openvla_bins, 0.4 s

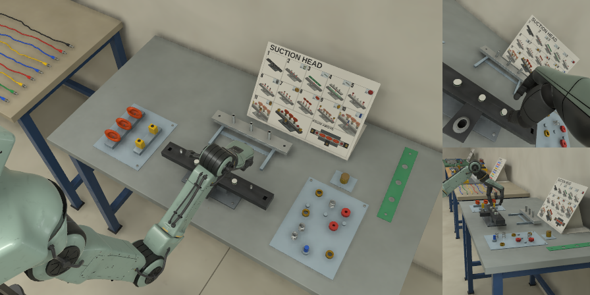R 42 72 1410, 4 58 81, 53 -70 48, 18, tips 20 30 149, 20 81 150, 8 52 82, -13 48 76. Base. Camera 1326, -4 -59 -81

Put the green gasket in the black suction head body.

128 124 123 128 128 128 38 128 128 128 128 128 128 128 128 129 128 128 129 128 128 128
